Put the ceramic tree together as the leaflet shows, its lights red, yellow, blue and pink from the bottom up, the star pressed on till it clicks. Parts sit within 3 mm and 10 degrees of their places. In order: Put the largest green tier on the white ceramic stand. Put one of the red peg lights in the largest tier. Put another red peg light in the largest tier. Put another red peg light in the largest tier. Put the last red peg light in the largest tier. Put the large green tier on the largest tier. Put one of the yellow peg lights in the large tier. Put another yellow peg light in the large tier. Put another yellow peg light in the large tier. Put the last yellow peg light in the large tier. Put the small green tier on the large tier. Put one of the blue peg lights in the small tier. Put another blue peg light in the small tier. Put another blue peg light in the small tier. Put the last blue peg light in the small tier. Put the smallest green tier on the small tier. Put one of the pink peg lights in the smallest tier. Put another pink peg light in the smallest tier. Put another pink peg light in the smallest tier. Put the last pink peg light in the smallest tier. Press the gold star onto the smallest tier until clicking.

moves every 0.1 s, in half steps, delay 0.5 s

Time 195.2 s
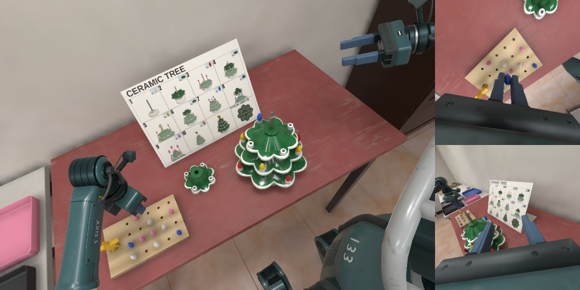C555 R559603385406525522522500597056e666617329 L418648306499600499587500450014e424612231

L590464544500522500500
L588462543501522498500
L586464544501524498500e531462562
L589464546500524500500e540446558
L589468546500522500500e546450560
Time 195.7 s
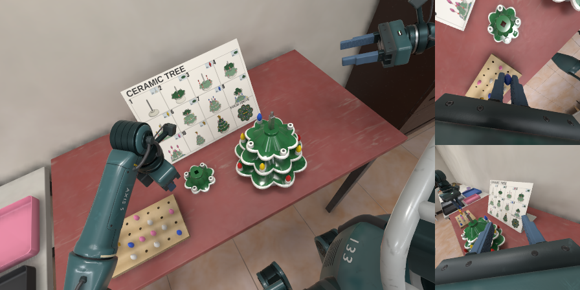C555 R559603385406525522522500597056e666617329 L441639317499600498574500433014e426605244

L592474545501518498500e548464561
L593482543501512498500
L591488542500508500500
L586496539
L578504537
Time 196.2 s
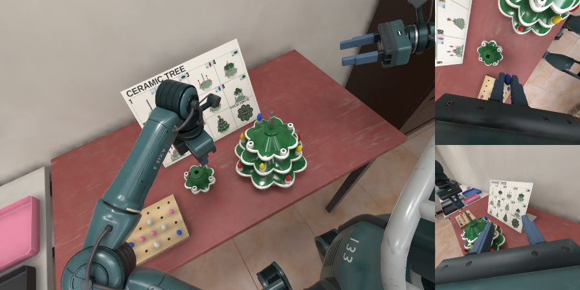C555 R559603385406525522522500597056e666617329 L465629329499600499558500419014e434595260

L555516525
L533526515
L514528508
L505522503
hold
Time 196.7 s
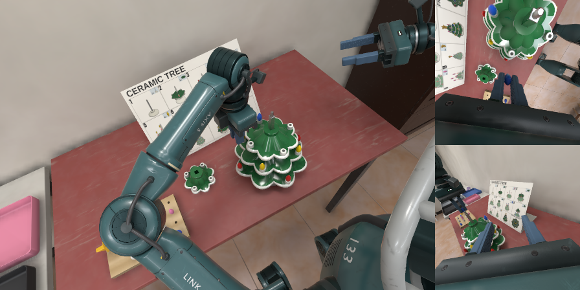C555 R559603385406525522522500597056e666617329 L489626340499600498551499414014e447588277

hold
hold
L497506501
L496514502
L498516503
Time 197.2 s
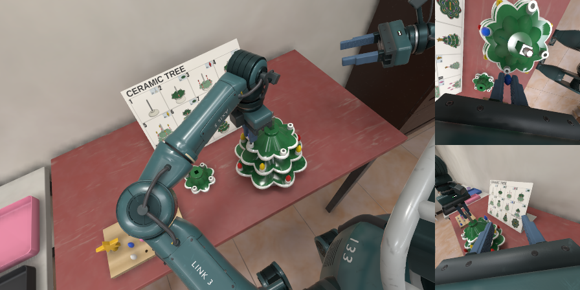C555 R559603385406525522522500597056e666617329 L495631343499600499551500414014e451590283

L499514502
L500514500
L500514500
L500514500
L500514500
L498514499
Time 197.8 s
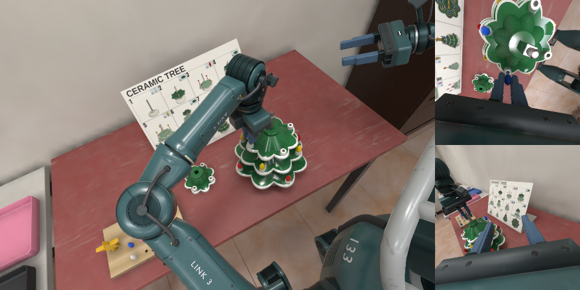C555 R559603385406525522522500597056e666617329 L495633344499600499551499414014e451591283

L498510499
L500506500
hold
hold
L500504500500500500515
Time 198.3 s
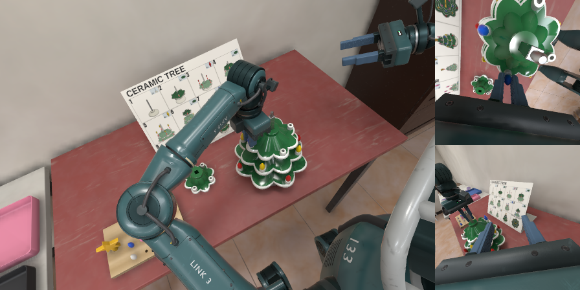C555 R559603385406525522522500597056e666617329 L495637344499600499551500414014e450592283

L500504500500500500514
L500502500
hold
hold
hold
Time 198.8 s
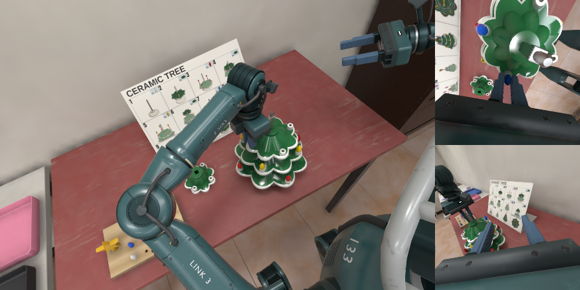C555 R559603385406525522522500597056e666617329 L495638344499600499551500414014e450593283

L500492500
L500482500e505486496
L500470500
L500460500
L500452500
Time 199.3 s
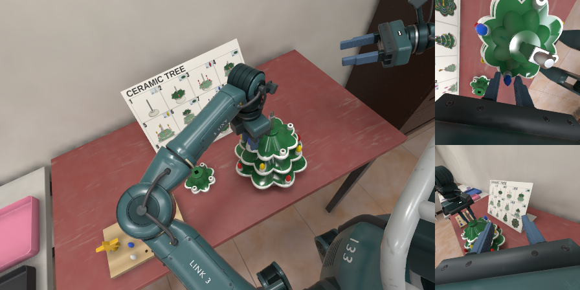C555 R559603385406525522522500597056e666617329 L495638344499600499551500414028e450593283

L496452495
L477470480
L453490458500498500500
L434510442500496500500
L423520434500496500500
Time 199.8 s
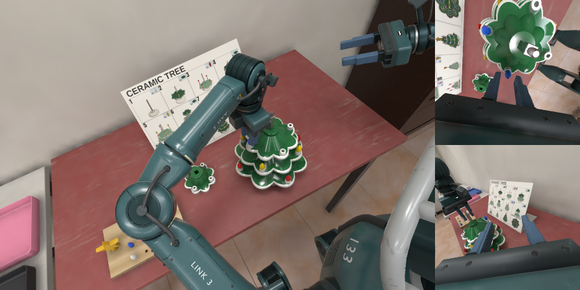C555 R559603385406525522522500597056e666617329 L495631344499600499551500414028e451590282

L420528432500496500500e437524418
L421534433e445528416
L425540435500496500500e451534418
L426544437e457540419
L425548439500496500500
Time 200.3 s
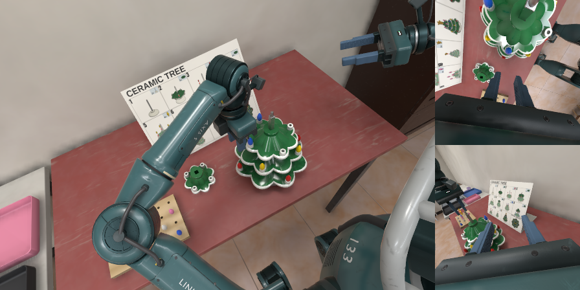C555 R559603385406525522522500597056e666617329 L484627335499600499553500415028e445589274

L427552438
L427554438497498501500
L428552441497498501500
L428552441499496502500
L431552443500496500500
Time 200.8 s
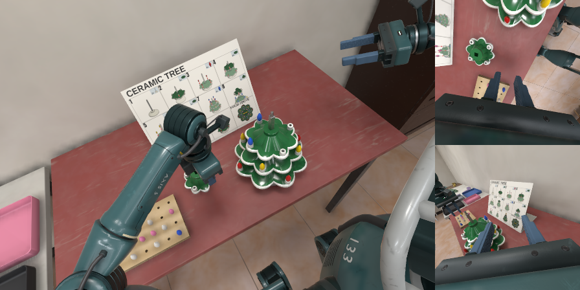C555 R559603385406525522522500597056e666617329 L464637318499600500555501417028e430598253

L441554451
L453554465
L473556482499498502500
L490556494
L498550499
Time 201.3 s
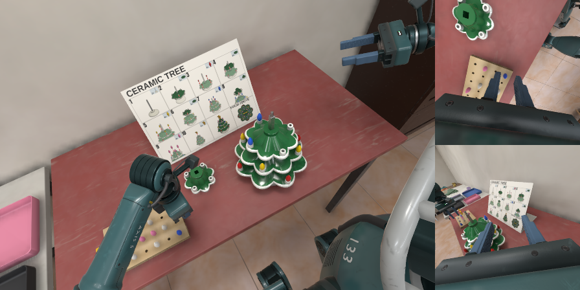C555 R559603385406525522522500597056e666617329 L445651302499600500558500418028e425610231

L500540500
L500534500
L502532501
L502532501e501498498
L500532500
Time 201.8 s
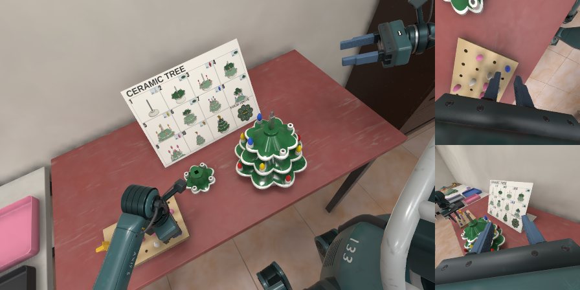C555 R559603385406525522522500597056e666617329 L437666295499600499559500419028e425618219

L500524500
L500520500
L500512500
hold
hold
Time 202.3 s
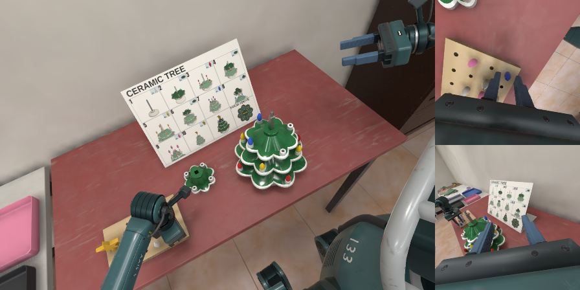C555 R559603385406525522522500597056e666617329 L437675295499600499559500419028e425619219

L500500500500500500496
hold
L500500500500500500496
hold
L500500500500500500496
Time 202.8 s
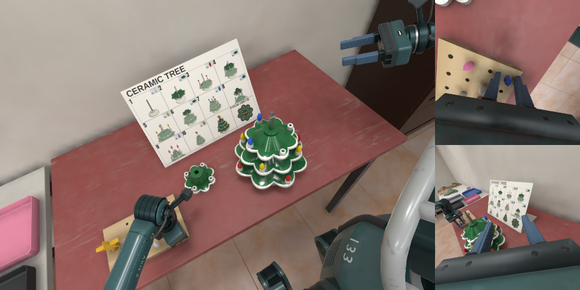C555 R559603385406525522522500597056e666617329 L437678295499600499559500419028e425620219

hold
L500500500500500500496
hold
L500500500500500500496
hold
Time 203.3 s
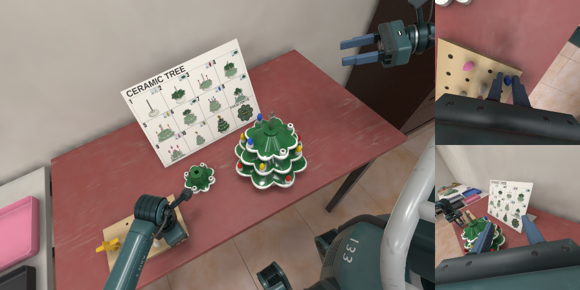C555 R559603385406525522522500597056e666617329 L437678295499600499559500419016e425620219

L500500500500500500496
L500500500500500500505
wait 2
L500494500
L500484500
L500472500
L500462500
L500448500
L502436501
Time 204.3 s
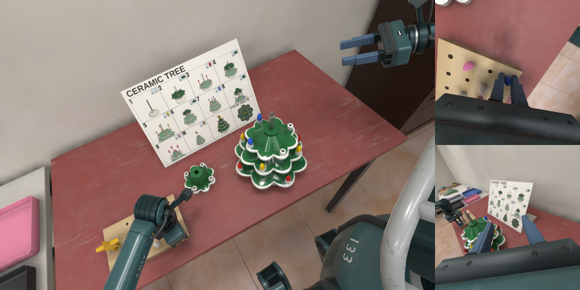C555 R559603385406525522522500597056e666617329 L437678295499600499559500419014e425620219

L512424507
L529418515500502500500
L552422526
L572432536500504500500e501456561
L583440540e505450570
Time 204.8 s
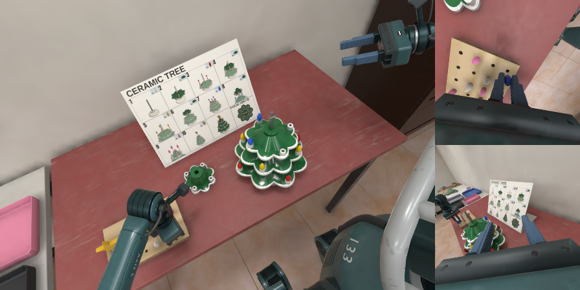C555 R559603385406525522522500597056e666617329 L437668295499600499559500419014e425618219

L585442541501504498500e508450572
L583446540499504497500e515452574
L581446541
L582444542500504500500
L583442540
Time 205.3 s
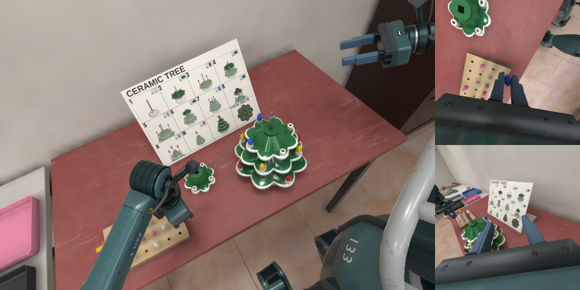C555 R559603385406525522522500597056e666617329 L449649301498600499557501418014e425611228

L586442539500504500500
L585444541501504498500e548448568
L586448544501504498500e554450567
L588454543501504498500e560454568
L590462544500506500500e564462568
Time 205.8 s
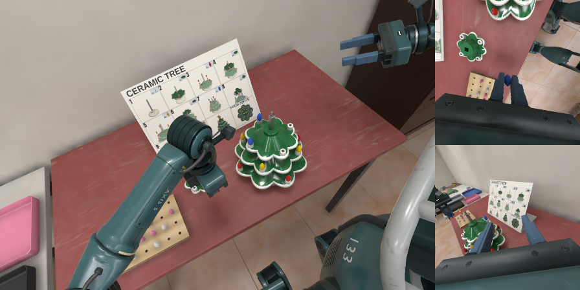C555 R559603385406525522522500597056e666617329 L471634312499600499554500416014e429598248

L592470545500506500500e569468564
L594480549500508500500e573474564
L596486550503508499500e577480562
L593494555503508499500e581488560
L585500560501506498500e585496557
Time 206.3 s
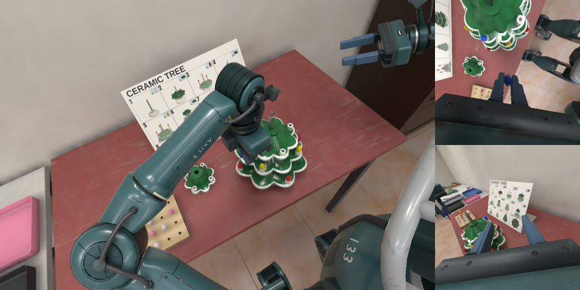C555 R559603385406525522522500597056e666617329 L494620323499600499551500414014e442585267

L561516573500504500500e574508555
L532532584
L508542581503502499500
L496544565
L494546538
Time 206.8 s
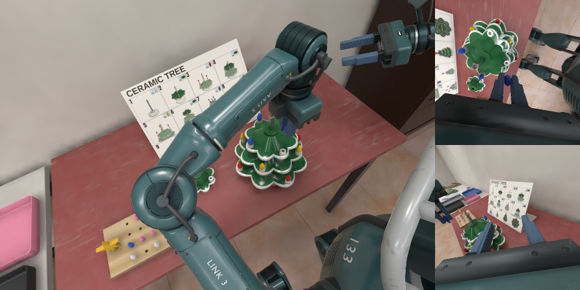C555 R559603385406525522522500597056e666617329 L518616336499600499545500411014e462579284

L496548519500500500500
L497538505
L496526502
hold
L500504500
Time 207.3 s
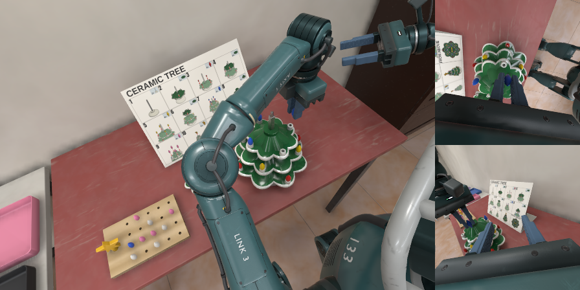C555 R559603385406525522522500597056e666617329 L524625355499600500544500410014e477584296

hold
hold
L500506500
L500512500
L500514500
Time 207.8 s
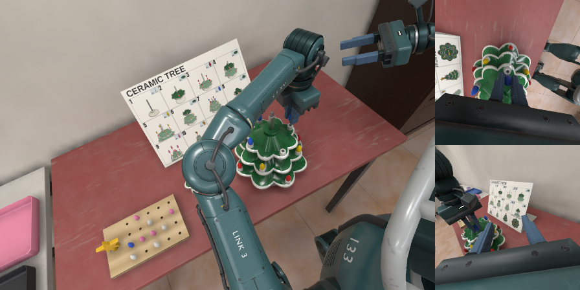C555 R559603385406525522522500597056e666617329 L524632356499600499544500410014e476588298

L500514500
L500514500
L497514501
L497512501
L498514499
L500514500
L499512502
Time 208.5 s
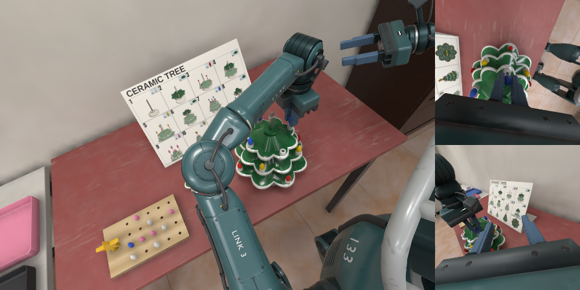C555 R559603385406525522522500597056e666617329 L524635356499600499544500410014e475589298

hold
L498504499
hold
hold
L498502499500500500514
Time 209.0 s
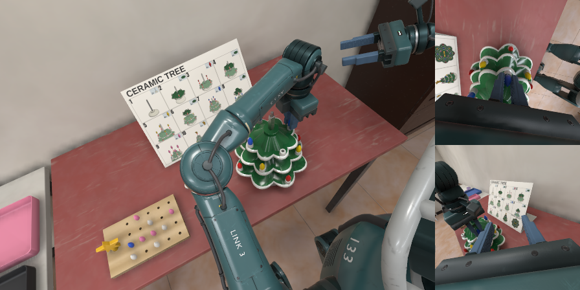C555 R559603385406525522522500597056e666617329 L524638356499600500544500410014e474590298

hold
hold
hold
hold
hold
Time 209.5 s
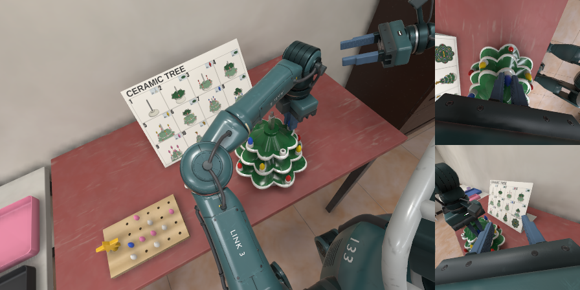C555 R559603385406525522522500597056e666617329 L524639356499600500544500410014e474590299

L501496498
L501486498
L500468500
L500454500
L502442501
L503436499
L502432485499494502500
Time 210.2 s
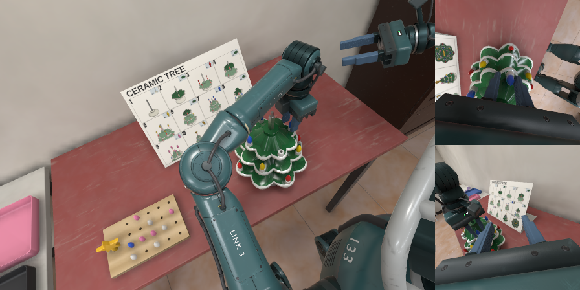C555 R559603385406525522522500597056e666617329 L524638356499600500544500410028e474590298

L503434464499486502500
L503450439500474500500e480460463
L500470421500466500500
L480484421500462500500
L459490432498462499500
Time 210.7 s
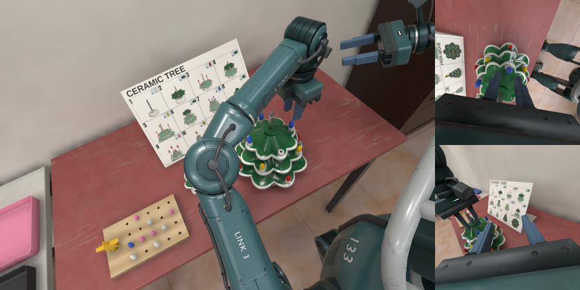C555 R559603385406525522522500597056e666617329 L524624356499600500544500410028e477586297

L437500446498462499500
L422506456497462501500
L414508461499462502500
L416510462500462500500e438504440
L417514463500462500500e442506438
